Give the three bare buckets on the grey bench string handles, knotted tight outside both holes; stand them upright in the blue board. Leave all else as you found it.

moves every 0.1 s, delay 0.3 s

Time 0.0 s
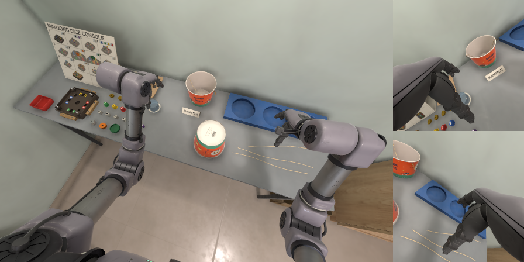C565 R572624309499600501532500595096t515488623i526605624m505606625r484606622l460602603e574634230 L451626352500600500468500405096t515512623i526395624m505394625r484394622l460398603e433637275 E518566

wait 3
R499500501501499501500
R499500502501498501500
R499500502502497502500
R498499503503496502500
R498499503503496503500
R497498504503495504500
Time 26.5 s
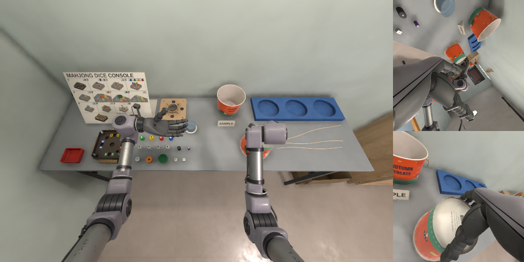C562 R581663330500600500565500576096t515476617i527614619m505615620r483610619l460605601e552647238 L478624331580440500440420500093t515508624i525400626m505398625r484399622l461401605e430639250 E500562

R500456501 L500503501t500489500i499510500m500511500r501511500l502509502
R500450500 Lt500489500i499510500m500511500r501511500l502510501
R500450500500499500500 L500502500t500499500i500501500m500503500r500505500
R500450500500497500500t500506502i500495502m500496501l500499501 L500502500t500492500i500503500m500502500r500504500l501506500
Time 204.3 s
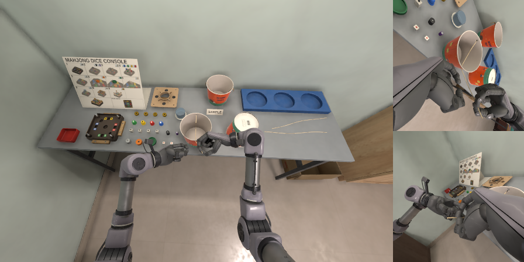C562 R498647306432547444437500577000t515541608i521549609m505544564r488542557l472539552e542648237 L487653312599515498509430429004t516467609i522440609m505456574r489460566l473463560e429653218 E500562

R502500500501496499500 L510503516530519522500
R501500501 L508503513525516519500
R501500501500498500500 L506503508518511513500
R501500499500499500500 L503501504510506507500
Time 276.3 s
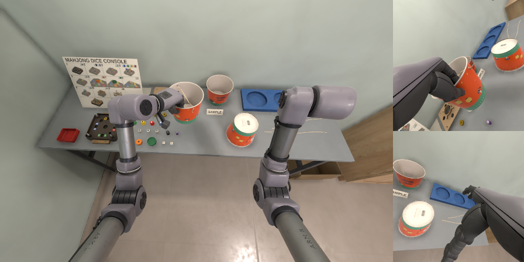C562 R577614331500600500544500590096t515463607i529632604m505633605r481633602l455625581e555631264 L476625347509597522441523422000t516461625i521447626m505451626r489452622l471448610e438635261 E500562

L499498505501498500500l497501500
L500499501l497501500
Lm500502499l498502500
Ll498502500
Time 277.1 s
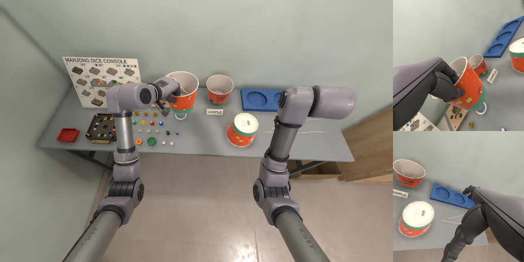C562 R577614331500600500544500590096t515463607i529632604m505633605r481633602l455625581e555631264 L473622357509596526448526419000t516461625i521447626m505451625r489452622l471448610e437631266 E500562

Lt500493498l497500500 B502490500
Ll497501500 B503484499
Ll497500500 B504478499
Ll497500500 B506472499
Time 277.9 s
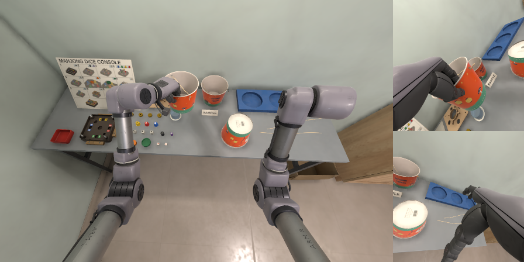C562 R586613329500600500544500590096t515463607i529632604m505633605r481633602l455625581e565630262 L481620354508596526449526418000t515461625i521447626m505452625r489452622l471447609e446630263 E500562

B511448498
B511444498
B512440498
B513437498
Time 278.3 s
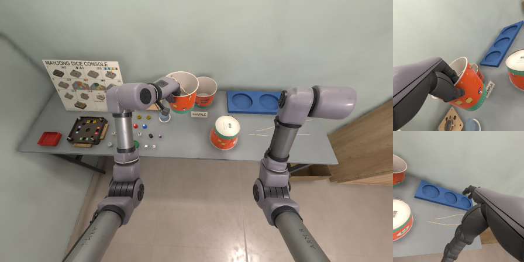C562 R587617325500600500544500590096t515463607i529632604m505633605r481633602l455625581e568634259 L483624351509596526448526418000t515461625i521447626m505452625r489452622l471447610e450633260 E500562

B513435498
B514432498
B514431498
B514428497
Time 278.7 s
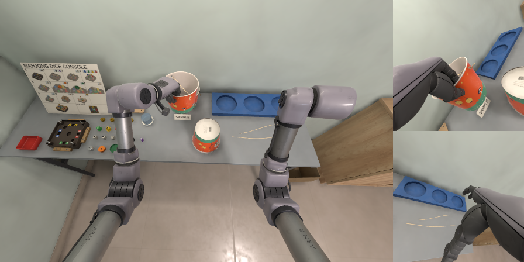C563 R588614326500600500546500589096t515463607i529632604m505633605r481633602l455625581e569631261 L484621354509596526447526419000t515461625i521447626m505452625r489452622l471447610e451631264 E500562

B514426497
B515425497
B515426498
B515426498
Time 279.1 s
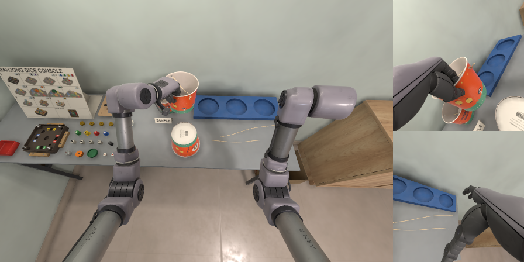C562 R587613330500600500543500590096t515463607i529632604m505633605r481633602l455625581e570630264 L482620355508596526449526418000t515461625i521447626m505452625r489452622l471447610e451630264 E500562

B515427498
B515428497
B514429497
B514431498
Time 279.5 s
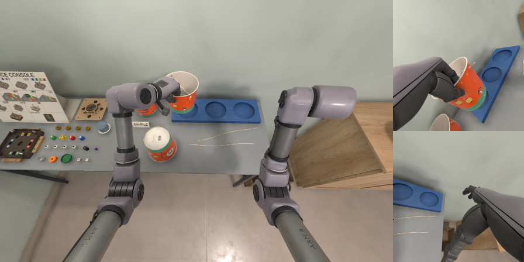C562 R586612330500600500543500590096t515463607i529632604m505633605r481633602l455625581e564629263 L481619355508596526449526418000t515461625i521447626m505452625r489452622l471447610e446629264 E500562

B514433498
B513436498
B512440498
B511443498
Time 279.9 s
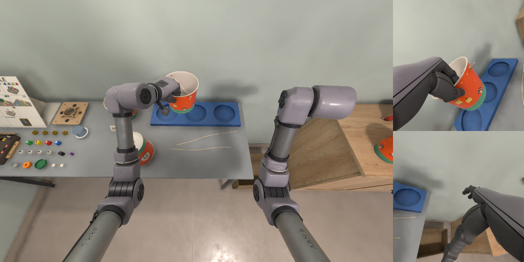C562 R585615329500600500543500590096t515463607i529632604m505633605r481633602l455625581e564632262 L480622353508596526450526418000t515461625i521447626m505452625r489452622l471447610e445632262 E500562

B511446498
B510451498
B509457499
B508461499
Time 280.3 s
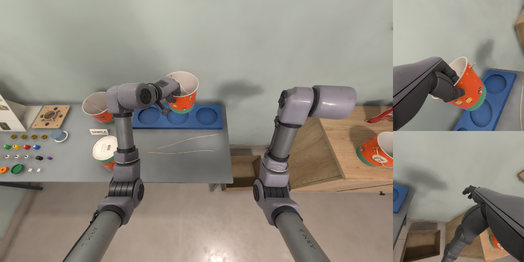C562 R590615331500600500543500590096t515463607i529632604m505633605r481633602l455625581e572632265 L485622356508596526449526418000t515461625i521447626m505452625r489452622l471447610e453632265 E500562

B507466499
B506470499
B504476499
B503482499
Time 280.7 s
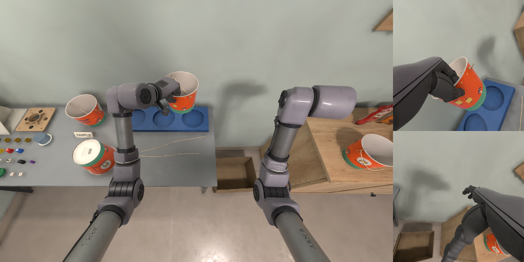C562 R586615329500600500543500590096t515463607i529632604m505633605r481633602l455625581e565632262 L482623353508596526449526418000t515461625i521447626m505452625r489452622l471447610e447632262 E500562

B503488499
B502494500
hold
hold
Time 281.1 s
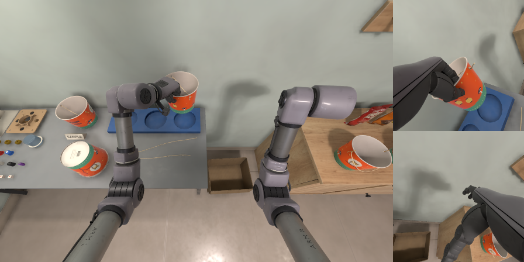C562 R584616329500600500544500590096t515463607i529632604m505633605r481633602l455625581e562633262 L480623355509596526449526418000t515461625i521447626m505452625r489452622l471447610e444632263 E500562

hold
hold
hold
hold
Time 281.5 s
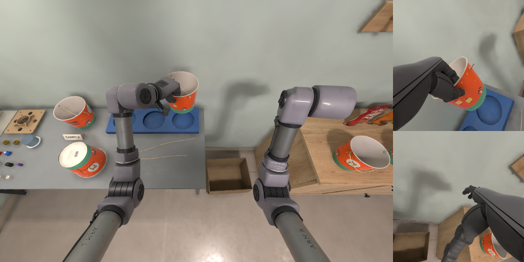C562 R583617322500600500544500590096t515463607i529632604m505633605r481633602l455625581e560634255 L478624348509596526448526419000t515461625i521447626m505452625r489452622l471447610e442634257 E500562

hold
hold
hold
hold
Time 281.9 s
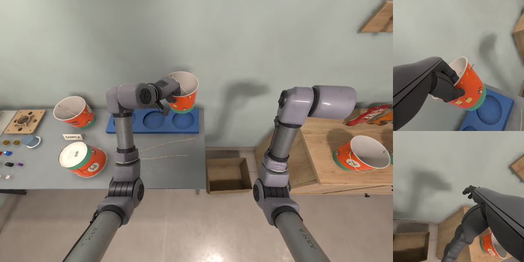C562 R583617322500600500544500590096t515463607i529632604m505633605r481633602l455625581e560634255 L478624348509596526448526419000t515461625i521447626m505452625r489452622l471447610e442634257 E500562

hold
hold
hold
hold
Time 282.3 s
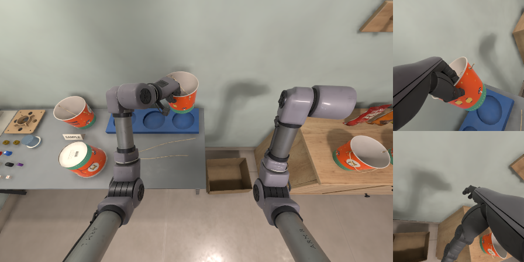C562 R583617322500600500544500590096t515463607i529632604m505633605r481633602l455625581e560634255 L478624348509596526448526419000t515461625i521447626m505452625r489452622l471447610e442634257 E500562

hold
hold
hold
hold
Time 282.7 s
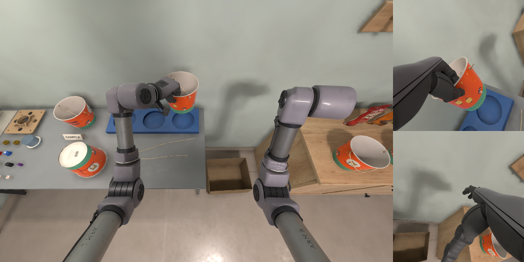C562 R583617322500600500544500590096t515463607i529632604m505633605r481633602l455625581e560634255 L478624348509596526448526419000t515461625i521447626m505452625r489452622l471447610e442634257 E500562

Lt501493498m500503498l499501500
hold
hold
Li500505498m500502499r500502499l499501500
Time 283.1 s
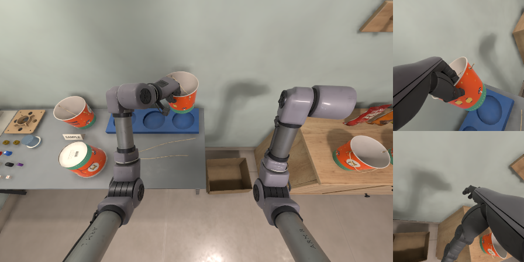C562 R583617322500600500544500590096t515463607i529632604m505633605r481633602l455625581e560634255 L478624348509596526448526419000t515461625i521447626m505452625r489452622l471447610e442634257 E500562

Ll499501500
Ll499501500
Lr500501500l500502499
hold
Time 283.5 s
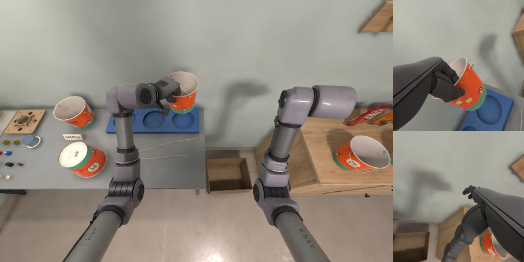C562 R583617322500600500544500590096t515463607i529632604m505633605r481633602l455625581e560634255 L478624348509596526448526419000t516461625i521447626m505452625r489452622l471448610e442634257 E500562

hold
Ll499499500
hold
hold
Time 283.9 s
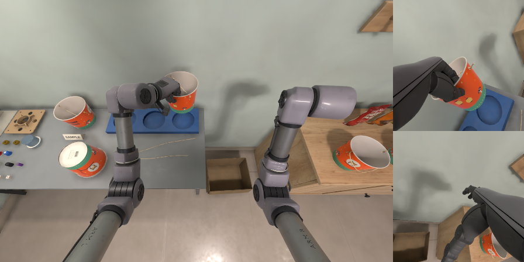C562 R583617322500600500544500590096t515463607i529632604m505633605r481633602l455625581e560634255 L478624348509596526448526419000t516461625i521447626m505452625r489453622l471449609e442634257 E500562

hold
hold
hold
hold
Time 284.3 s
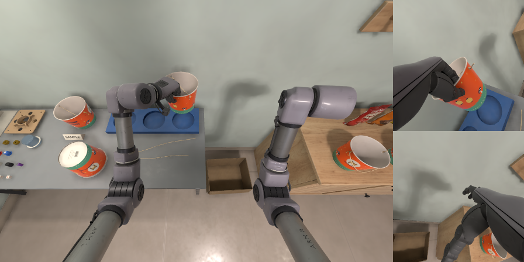C562 R583617322500600500544500590096t515463607i529632604m505633605r481633602l455625581e560634255 L478624348509596526448526419000t516461625i521447626m505452625r489453622l471448609e442634257 E500562

hold
hold
hold
hold
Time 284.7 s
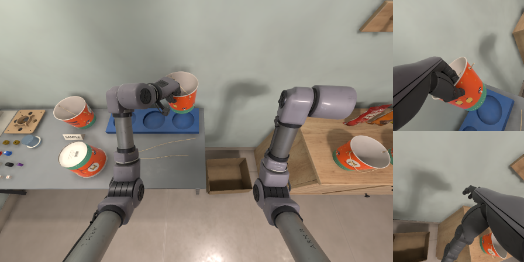C562 R583617322500600500544500590096t515463607i529632604m505633605r481633602l455625581e560634255 L478624348509596526448526419000t516461625i521447626m505452625r489453622l471448609e442634257 E500562

hold
hold
hold
hold
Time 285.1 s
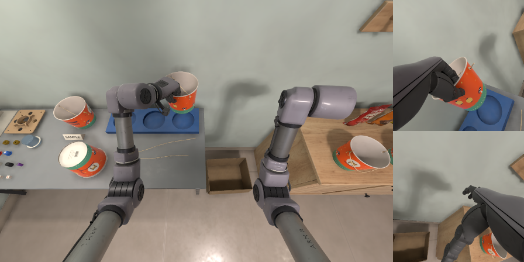C562 R583617322500600500544500590096t515463607i529632604m505633605r481633602l455625581e560634255 L478624348509596526448526419000t516461625i521447626m505452625r489453622l471448609e442634257 E500562

hold
hold
hold
hold
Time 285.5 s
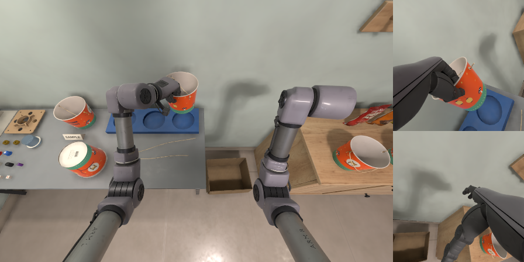C562 R583617322500600500544500590096t515463607i529632604m505633605r481633602l455625581e560634255 L478624348509596526448526419000t516461625i521447626m505452625r489453622l471448609e442634257 E500562

Lt499493498
hold
L500501500
L500505500
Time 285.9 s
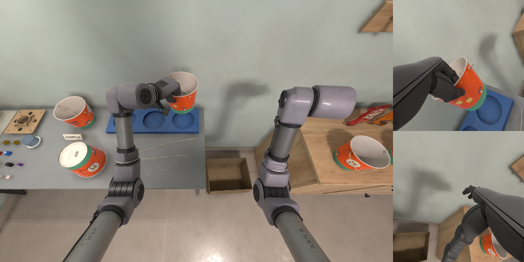C562 R583617322500600500544500590096t515463607i529632604m505633605r481633602l455625581e560634255 L478624348509596526448526419000t516461625i521447626m505452625r489453622l471448609e442634257 E500562

L499512499501500500500
L499524499502499500500
L498536499503499500500
L499544498504499500500
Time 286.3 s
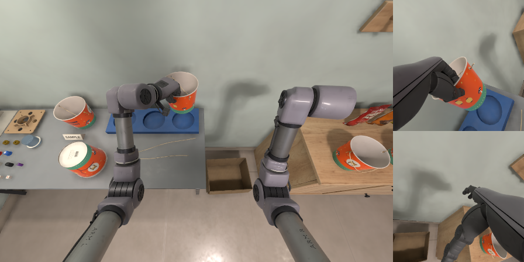C562 R583617322500600500544500590096t515463607i529632604m505633605r481633602l455625581e560634255 L478626348509596526448527419000t515462625i521447626m505452625r489453622l471448609e442635256 E500562

L498546498504499500500
L498546498503499500500
L498543499503499501500
L499536499
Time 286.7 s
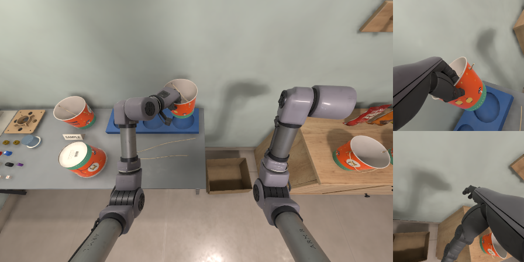C562 R583617322500600500544500590096t515463607i529632604m505633605r481633602l455625581e560634255 L477641347508595530449530419000t515462625i521447626m505452625r489453622l471448609e442642246 E500562

L500529499
L499520500501500500500
L499511501
L500505500
